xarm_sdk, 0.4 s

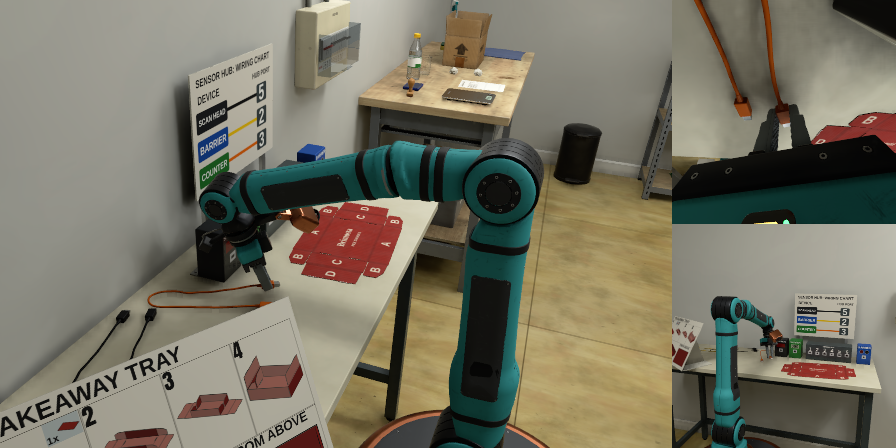R 261 -448 33, -33 16 -93, -44 -90 0, 16. Base. Camera 893 516 767, -58 -68 -45, -77 63 5
arm.set_servo_cartesian([261.0, -447.7, 32.8, -179.8, 21.3, -25.8])
arm.set_gripper_position(123)
base.move(0.0, 0.0, 0.0)

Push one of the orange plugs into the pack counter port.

arm.set_servo_cartesian([251.5, -455.0, 67.8, -179.9, 21.4, -8.1])
arm.set_gripper_position(0)
base.move(0.2, 0.1, 0.0)
